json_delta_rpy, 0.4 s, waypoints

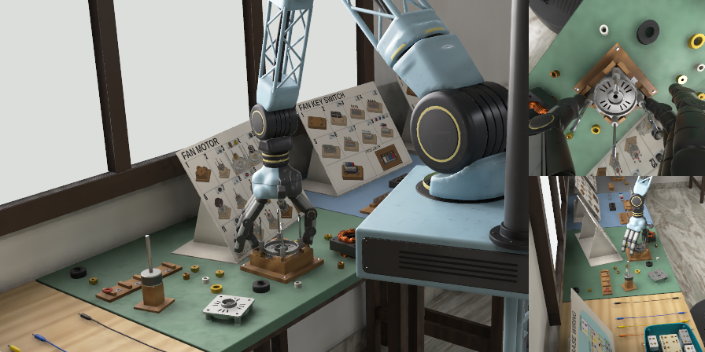R 532 -268 874, 0 1 -100, 88 47 1, 100, tips 0 -65 176, 30 95 176, 0 58 178, -30 95 176. Base. Camera -184 1257 1524, 42 -86 -29, -90 -42 -6

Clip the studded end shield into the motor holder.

{"arm": {"position": {"x": -0.6, "y": 0.9, "z": 14.4}, "rotation": {"roll": 0.0, "pitch": 0.1, "yaw": 0.0}, "grip": 0.80, "thumb": {"thumb_x": 0.0, "thumb_y": -13.8, "thumb_z": 0.3}, "index": {"index_x": 0.0, "index_y": 15.0, "index_z": -9.0}, "middle": {"middle_x": 0.0, "middle_y": 13.2, "middle_z": 0.0}, "ring": {"ring_x": 0.0, "ring_y": 15.0, "ring_z": -8.0}}, "base": {"forward": 0.2, "left": 0.0, "turn_left": 0.0}}
